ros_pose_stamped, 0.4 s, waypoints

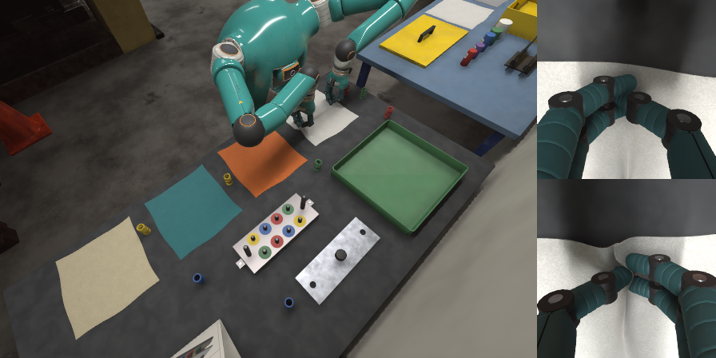R 318 -73 15, -4 0 -100, -100 -4 4, 0, tips 0 -4 141, 12 7 144, -12 8 144. L 311 119 15, -4 0 -100, 100 4 -4, 0, tips 0 -4 142, 12 0 144, -12 1 145. Base. Camera 802 -612 777, -42 30 -86, 64 76 -5
right_pose: {position: {x: 0.3180, y: -0.0727, z: 0.0148}, orientation: {x: 0.720, y: -0.693, z: -0.014, w: 0.012}}
right_gripper: {position: 0.0000}
right_thumb: {thumb_x: 0.0000, thumb_y: -0.0039, thumb_z: 0.1415}
right_index: {index_x: 0.0115, index_y: 0.0071, index_z: 0.1441}
right_middle: {middle_x: -0.0115, middle_y: 0.0078, middle_z: 0.1443}
left_pose: {position: {x: 0.3105, y: 0.1194, z: 0.0153}, orientation: {x: -0.693, y: -0.720, z: 0.012, w: 0.013}}
left_gripper: {position: 0.0000}
left_thumb: {thumb_x: 0.0000, thumb_y: -0.0036, thumb_z: 0.1424}
left_index: {index_x: 0.0115, index_y: 0.0005, index_z: 0.1442}
left_middle: {middle_x: -0.0115, middle_y: 0.0009, middle_z: 0.1447}
base: {forward: 0.0000, left: 0.0000, turn_left: 0.000}

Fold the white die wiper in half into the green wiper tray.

right_pose: {position: {x: 0.3185, y: -0.0729, z: 0.0139}, orientation: {x: 0.720, y: -0.693, z: -0.014, w: 0.012}}
right_thumb: {thumb_x: 0.0000, thumb_y: 0.0152, thumb_z: 0.1294}
right_index: {index_x: 0.0115, index_y: -0.0093, index_z: 0.1363}
right_middle: {middle_x: -0.0115, middle_y: -0.0101, middle_z: 0.1353}
left_pose: {position: {x: 0.3105, y: 0.1145, z: 0.0210}, orientation: {x: -0.693, y: -0.721, z: 0.012, w: 0.013}}
left_thumb: {thumb_x: 0.0000, thumb_y: -0.0066, thumb_z: 0.1379}
left_index: {index_x: 0.0115, index_y: 0.0040, index_z: 0.1412}
left_middle: {middle_x: -0.0115, middle_y: 0.0045, middle_z: 0.1412}
base: {forward: -0.0001, left: -0.0001, turn_left: 0.000}
